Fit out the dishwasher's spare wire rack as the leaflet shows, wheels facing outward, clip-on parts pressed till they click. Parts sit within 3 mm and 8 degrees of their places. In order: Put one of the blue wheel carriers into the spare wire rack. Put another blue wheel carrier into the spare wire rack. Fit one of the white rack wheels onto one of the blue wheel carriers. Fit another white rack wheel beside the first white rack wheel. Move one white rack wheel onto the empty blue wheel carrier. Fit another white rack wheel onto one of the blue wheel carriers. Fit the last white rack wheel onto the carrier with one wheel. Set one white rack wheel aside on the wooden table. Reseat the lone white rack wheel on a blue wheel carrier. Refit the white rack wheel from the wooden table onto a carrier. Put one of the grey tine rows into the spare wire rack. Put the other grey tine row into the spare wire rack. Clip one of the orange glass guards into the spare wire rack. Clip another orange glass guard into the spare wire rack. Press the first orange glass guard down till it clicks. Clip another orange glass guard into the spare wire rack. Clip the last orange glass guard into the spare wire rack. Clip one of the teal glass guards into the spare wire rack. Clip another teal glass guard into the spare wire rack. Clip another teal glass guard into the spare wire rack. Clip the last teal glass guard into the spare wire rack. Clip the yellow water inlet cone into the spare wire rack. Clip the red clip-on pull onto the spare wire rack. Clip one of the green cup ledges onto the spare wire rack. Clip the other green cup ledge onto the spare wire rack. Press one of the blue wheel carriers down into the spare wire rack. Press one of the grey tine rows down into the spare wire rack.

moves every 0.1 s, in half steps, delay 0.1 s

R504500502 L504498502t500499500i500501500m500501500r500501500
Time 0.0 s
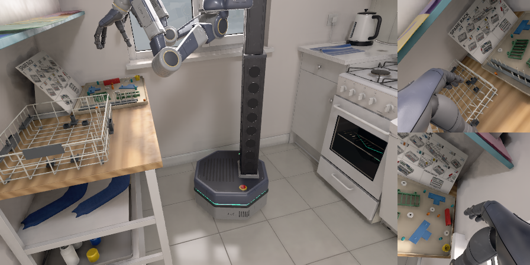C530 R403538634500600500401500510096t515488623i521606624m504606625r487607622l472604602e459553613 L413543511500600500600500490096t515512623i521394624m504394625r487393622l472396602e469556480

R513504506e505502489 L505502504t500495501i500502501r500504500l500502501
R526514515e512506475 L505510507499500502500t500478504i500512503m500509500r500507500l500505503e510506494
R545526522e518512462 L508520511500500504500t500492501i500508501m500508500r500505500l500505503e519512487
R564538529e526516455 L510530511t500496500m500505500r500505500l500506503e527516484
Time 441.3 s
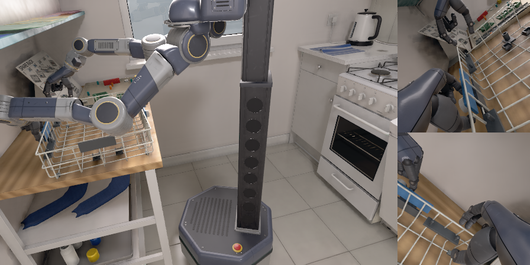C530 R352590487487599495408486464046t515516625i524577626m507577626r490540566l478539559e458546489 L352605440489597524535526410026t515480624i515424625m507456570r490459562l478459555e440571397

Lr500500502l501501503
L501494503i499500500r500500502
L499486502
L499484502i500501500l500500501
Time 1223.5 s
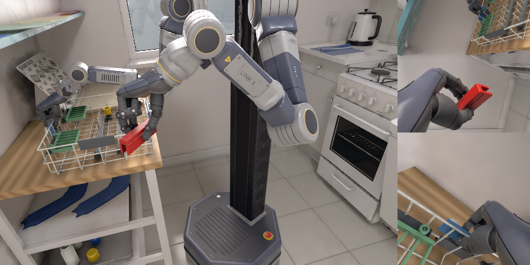C530 R354604455483598495405483474000t515540625i516555626m506545564r490543557l478542551e457582490 L465563360477593472592511461015t516469624i524440626m506439625r490457556l478459551e552572374

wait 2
R502506501
R502508501
R502510501
R502514501
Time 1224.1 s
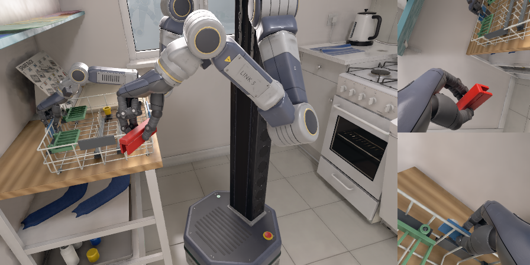C530 R354605455483598495405482474000t515541625i516555626m506545564r489543556l478542551e458582490 L465563360477593472592511461015t516469624i524440626m506439625r490457556l478459551e552572374

hold
hold
R502516501
R502518501
R502522501
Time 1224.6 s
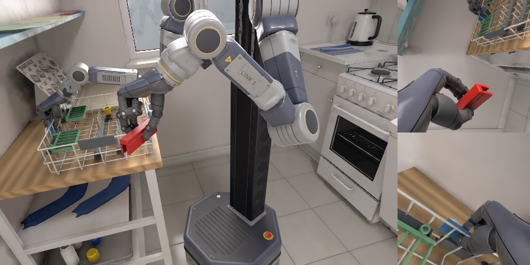C530 R354605455482598495405482474000t515541625i516555626m506545564r489543556l478542551e458582490 L466563360477593472592511461015t516469624i524440626m506439625r490457556l478459551e552572374

R502524501
hold
Lt502478492
hold
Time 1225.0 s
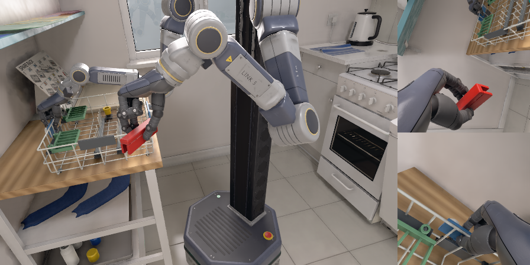C530 R354605455482598495405481474000t515541625i516555626m506545564r489543556l478542551e458582490 L466563360477593472592511461015t516469624i524440626m506439625r490457556l478459551e552572374

hold
R501526503
R499528502
R501530503
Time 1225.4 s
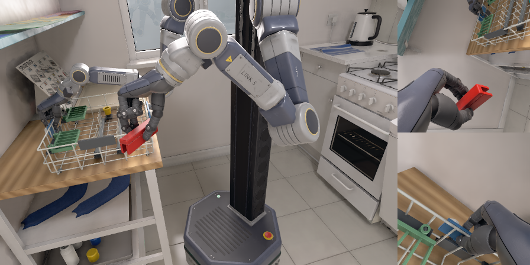C530 R354605455482598495405481474000t515541625i516555626m506545564r489543556l478542551e458582490 L466563360477593472592511461015t515469624i524440626m506439625r490457556l478459551e552572374

R501532503
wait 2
R501534503
R501538503
R501540503
R501542503
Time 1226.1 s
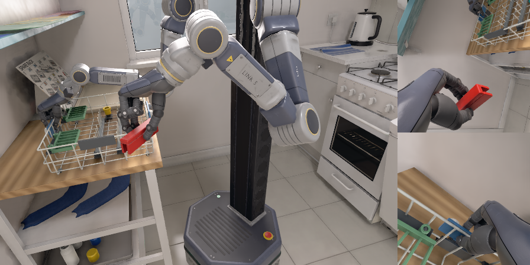C530 R354605455481598495405480474000t515541625i516555626m506545564r489543556l478542551e458582490 L466563360477593472592511461015t515469624i524440626m506439625r490457556l478459551e552572374

hold
hold
R501534503
R501526503
R498520504
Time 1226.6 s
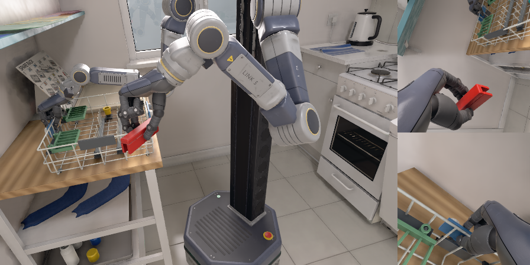C530 R354605455481598495405480474000t515541624i516555626m506545564r489543556l478542551e458582490 L466563360477593472592511461015t515469624i524440626m506439625r490457556l478459551e552572374

R498514504
R500510504
R500508504
R501506503
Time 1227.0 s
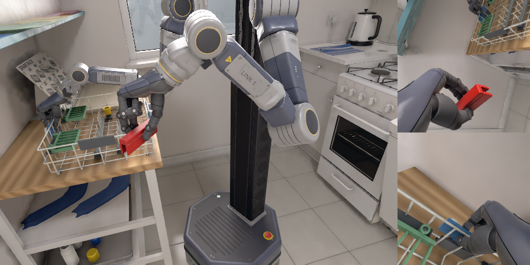C530 R354605455483598495405482474000t515541625i516555626m506545564r489543556l478542551e457582490 L466563360477593472592511461015t515469624i524440626m506439625r490457556l478459551e552572374

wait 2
R501506503t503527487i505474487m500500499r500500499
R501504503t502522491i504479491
Rt502518493i503483493
Rt502515494i503486494 Lt504478492
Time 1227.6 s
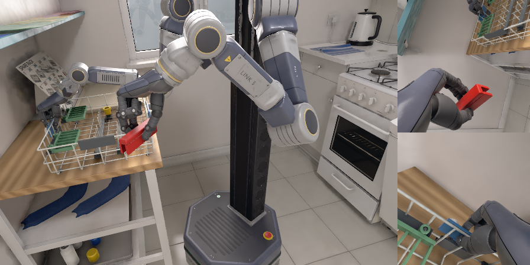C530 R354605455483598495405482474000t515541625i516555626m506545563r490543556l478542551e457582490 L465563360477593472592511461015t515469624i524440626m506439625r490457556l478459551e552572374

R501504503t501513495i502488495
Rt501512496i502489496
Rt501510497i501490497
Ri501491497
R501502503t501509497m500500501r500500501
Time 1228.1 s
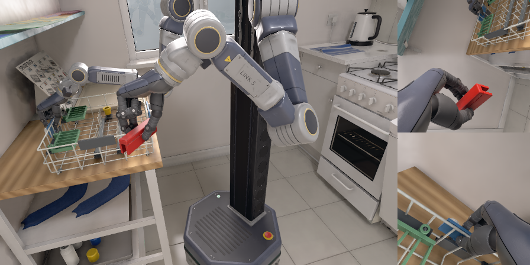C530 R354605455483598495405483474000t515540625i516556626m506545563r490543556l478542551e457582490 L465563360477593472592511461015t515469624i524440626m506439625r490457556l478459551e552572374

R501500503i501491497l500499501
R501498503m500500502
Ri501492498r500500501
Rt500508498l501500501
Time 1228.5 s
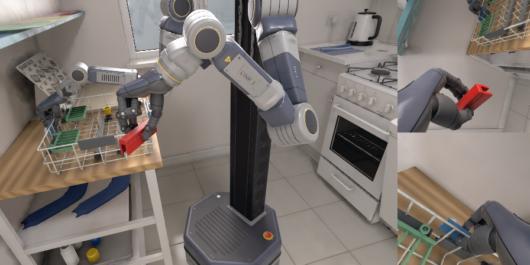C530 R354605455484599495405483474000t515540625i516556626m506545564r490543557l478541552e457582490 L465563360477593472592511461015t515469624i524440626m506439625r490457556l478459551e552572374

Rm500500501
Rr500500501
Rt501508497
R502498501
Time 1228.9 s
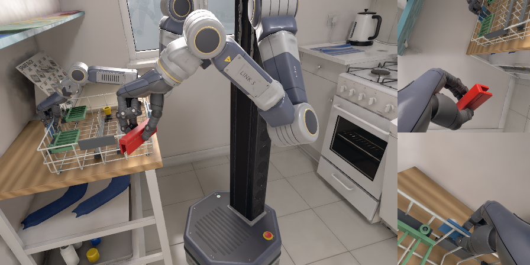C530 R354604455483599495405483474000t515540625i516556626m506545565r490543558l479541553e457582490 L465563360477593472592511461015t515469624i524440626m506439625r490457556l478459551e552572374

R502496501
hold
hold
hold
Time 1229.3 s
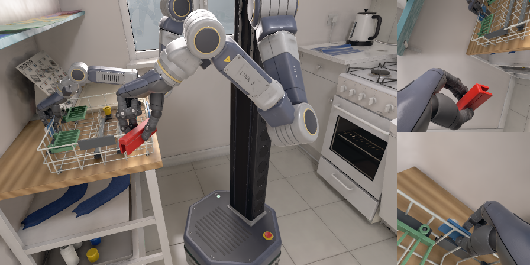C530 R354604455484599495405483474000t515540625i516556626m506545565r490543558l479541553e457582490 L465563360477593472592511461015t515469624i524440626m506439625r490457556l478459551e552572374

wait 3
R502498501
hold
hold
R500496500
R500494500
hold
